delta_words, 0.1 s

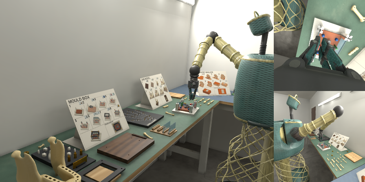R 491 484 1952, 0 100 1, -89 0 45, 8. Base. Camera 1487, 1 22 97, 100 -4 0

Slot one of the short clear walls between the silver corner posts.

R left 27 near 46 tipaway 0 open 1 B500500500
